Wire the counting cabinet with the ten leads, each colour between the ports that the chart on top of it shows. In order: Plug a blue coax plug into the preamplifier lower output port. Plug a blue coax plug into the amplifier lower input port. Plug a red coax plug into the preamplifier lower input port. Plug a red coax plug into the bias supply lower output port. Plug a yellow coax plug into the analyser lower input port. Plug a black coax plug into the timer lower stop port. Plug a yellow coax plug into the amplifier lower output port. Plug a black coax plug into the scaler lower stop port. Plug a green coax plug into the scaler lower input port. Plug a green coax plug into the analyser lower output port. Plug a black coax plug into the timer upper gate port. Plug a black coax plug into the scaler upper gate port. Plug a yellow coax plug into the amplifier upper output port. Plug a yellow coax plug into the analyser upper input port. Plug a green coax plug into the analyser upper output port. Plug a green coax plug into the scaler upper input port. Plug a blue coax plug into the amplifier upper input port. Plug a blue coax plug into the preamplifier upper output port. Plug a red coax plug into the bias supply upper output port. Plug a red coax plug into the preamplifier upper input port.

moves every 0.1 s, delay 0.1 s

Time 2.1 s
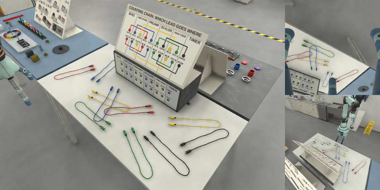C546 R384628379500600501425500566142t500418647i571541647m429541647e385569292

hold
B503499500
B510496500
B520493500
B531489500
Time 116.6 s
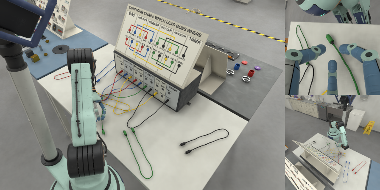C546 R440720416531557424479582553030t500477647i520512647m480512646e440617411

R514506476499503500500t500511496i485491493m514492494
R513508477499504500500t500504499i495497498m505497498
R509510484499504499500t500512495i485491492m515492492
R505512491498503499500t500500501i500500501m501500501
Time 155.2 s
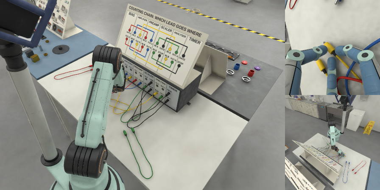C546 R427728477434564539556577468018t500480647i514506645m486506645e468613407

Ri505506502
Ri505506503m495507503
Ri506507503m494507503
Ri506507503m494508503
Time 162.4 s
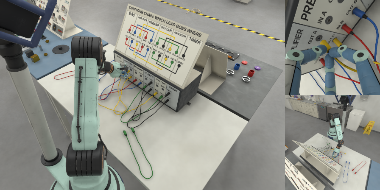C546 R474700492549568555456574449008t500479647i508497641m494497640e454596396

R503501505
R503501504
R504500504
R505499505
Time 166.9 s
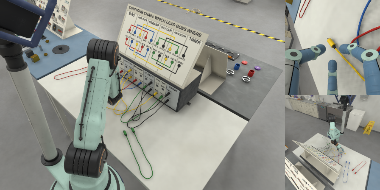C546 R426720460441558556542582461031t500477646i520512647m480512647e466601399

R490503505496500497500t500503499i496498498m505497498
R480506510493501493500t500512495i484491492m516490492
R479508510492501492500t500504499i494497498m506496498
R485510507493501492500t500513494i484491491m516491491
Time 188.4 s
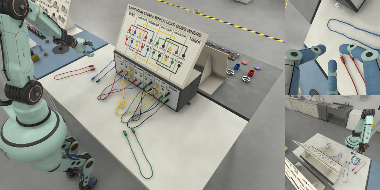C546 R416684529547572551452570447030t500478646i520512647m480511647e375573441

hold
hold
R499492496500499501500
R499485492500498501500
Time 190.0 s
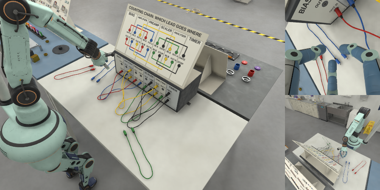C546 R447689494511583555467555423029t500478646i520511647m480511647e389574432

R537515448501487504500
R536515446503487503500
R533515446504488502500
R532515445505488502500
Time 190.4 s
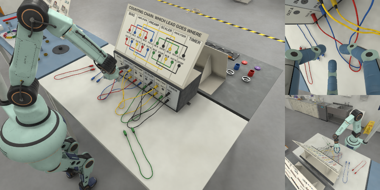C546 R462695471496581559480557420029t500478646i520511647m480511647e409582428

R531514445505488501500
R530514443506488500500
R528514444507489500500
R526515443508490499500
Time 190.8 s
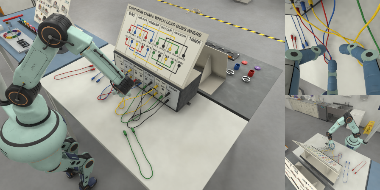C546 R475701446483575564494564423029t500478646i520511647m480511647e427594415

R526515440508490498500
R524515441508490497500
R522515441508490497500
R521516441508491496500
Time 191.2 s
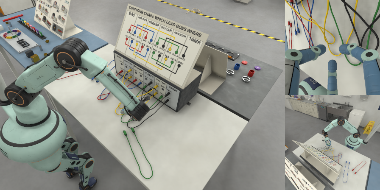C546 R486708420475567569507573432029t500478646i520511647m480511647e440612398

R519517443508492495500
R516517448508493495500
R512516461507494497500
R509516472505495498500
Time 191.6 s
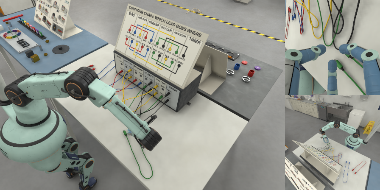C546 R493714396470561574520580443029t500478646i520511647m480511647e445634382

R506513485503497499500
R503509496502499500500
R501505501
R501502501
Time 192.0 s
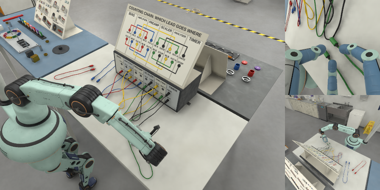C546 R495719391468557575523582447029t500478646i520511647m480511647e447643379

hold
hold
R496503509501500501500t500503500i497498500m503499500
R491507516t500507498i491495496m509495496
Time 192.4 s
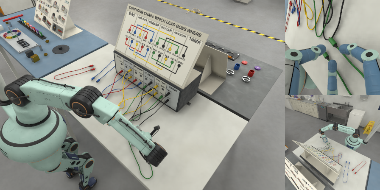C546 R495720391468557575523582447029t500478646i520511647m480511647e447643380

R491510516501500501500t500502500i497498500m503499500
R494512511502500500500t500509496i488493494m512493494
R497513507t500498501i503501501m498501501
R498512505i503502502m497502502
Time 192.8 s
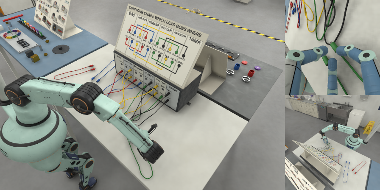C546 R492724397467555577522584450012t500485644i511507644m488507644e448642382

R498509503
R499507501500500501500
R500504500
hold
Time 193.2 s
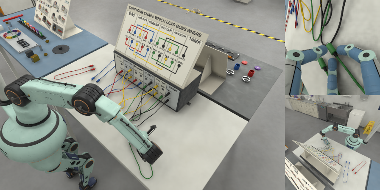C546 R491727398467555577521584450020t500481646i516507646m484507646e448644382

Ri501504501
Rm498504501
Ri489496499m510496499
Ri482492491m518492491
hold
Ri488495492
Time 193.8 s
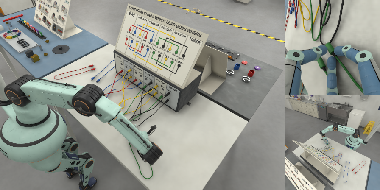C546 R491728398467555577521584450009t500480646i508503644m491503644e448644382

Ri490499495m510498495
Rm510500496
hold
hold
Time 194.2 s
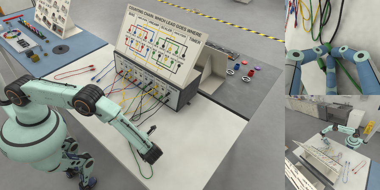C546 R491728398467555577521584450008t500480646i508501643m491501643e448644382

Rm510499495
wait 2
Ri483494488m517494488
hold
Rm517494488
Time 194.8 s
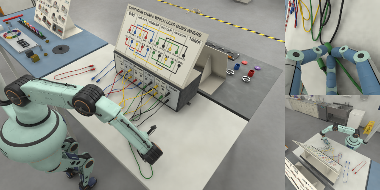C546 R491728398467555577521584450008t500480646i508500642m492500642e448644382

Ri484497490m516497490
hold
Ri484499491
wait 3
R500497499
R501494498
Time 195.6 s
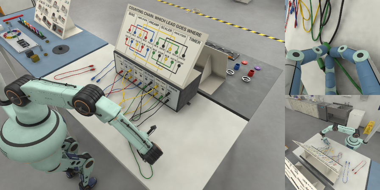C546 R491728398467555577521584450008t500480646i508498642m492498642e448644382

R503493494
R505494489
R507495483
R508494481
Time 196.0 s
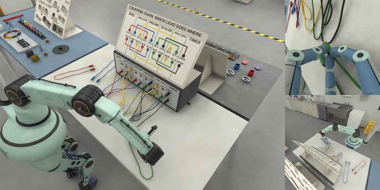C546 R493725395467555577521584450008t500480646i508498642m492498642e448646380

R506484488500501499500
R503473501500503499500
R507468517499510500500
R514471529498518500500
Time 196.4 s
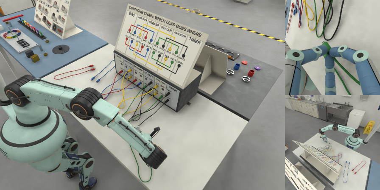C546 R496716392470555578520583449008t500480646i508498642m492498642e446638380

R518477536498522500500
R520482540498525501500
R522485543498527501500
R521486543497527500500
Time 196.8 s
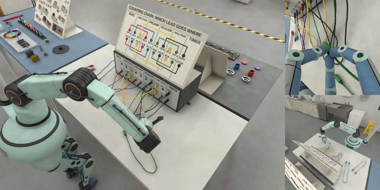C546 R505707408497557582500582443008t500480646i508498641m492498641e442619390

R520486544497528500500
R519486543497527501500
R518487542497527501500
R517488542497527500500
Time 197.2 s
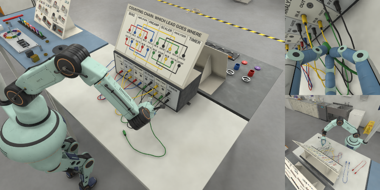C546 R514701427529561574475579444008t500480646i508498641m492498641e434603405

R516491539497525500500
R514495534497520500500
R511501524498513500500
R509504514499506500500
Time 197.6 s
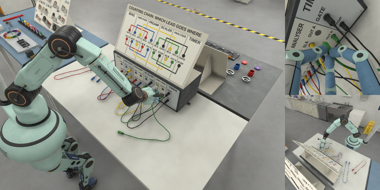C546 R521698442550564559458577452007t500480646i507498641m492498641e429597417

R505504507
hold
R500500501500500499500
hold
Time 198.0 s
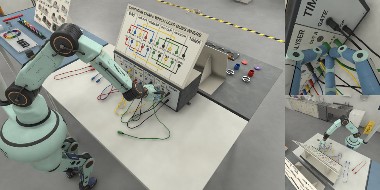C546 R523699445552564556456577453007t500480646i507498641m492498641e430597418

R500500500
hold
R502502503502500498500
R504503506504500496500
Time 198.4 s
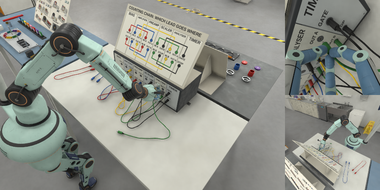C546 R523700445553563557457578454007t500480646i507498641m492498641e430598418

R504503506
R503502505
R503501504
R503501504
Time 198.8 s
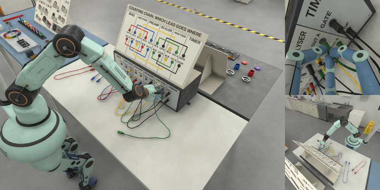C546 R525701448554560559459580456007t500480646i507498641m492498641e432600419

R503501504
R504500505
R506499506
R507498507
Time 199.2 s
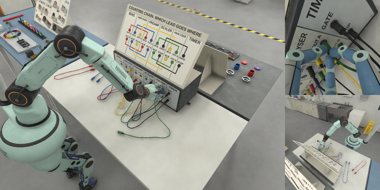C546 R526701449554560558459580456007t500480646i507499642m492499641e432600419

R508499508
R507500508
R506500507
R505500506
